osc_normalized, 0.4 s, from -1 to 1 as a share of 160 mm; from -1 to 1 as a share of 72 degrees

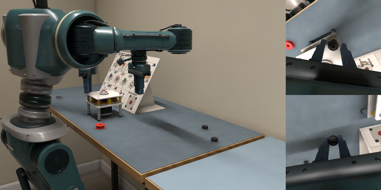R 408 -83 147, 0 0 -100, 18 98 0, 23. L 314 174 124, 1 0 -100, 77 63 1, 38. Base. Camera -480 -1050 455, 67 71 -24, 73 -69 0

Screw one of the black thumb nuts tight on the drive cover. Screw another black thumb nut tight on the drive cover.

[0.000, 0.000, 0.000, 0.000, 0.000, 0.000, 0.79, 0.000, 0.000, 0.000, 0.000, 0.000, 0.000, 0.39, 0.000, 0.000, 0.000]
